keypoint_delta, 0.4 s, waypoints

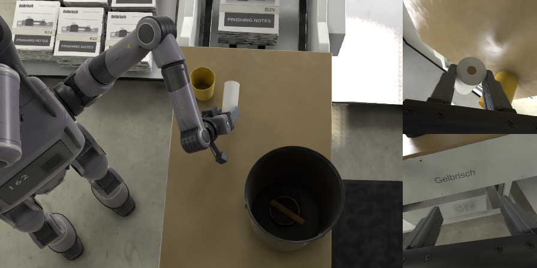R -672 1666 133, 87 48 -11, -12 0 -99, 94. L 3 1654 629, 40 69 60, -88 47 6, 43. Camera 2827, -4 94 32, 100 4 0

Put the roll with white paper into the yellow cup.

R499500501501500499501499499 L456460554576506430536488455
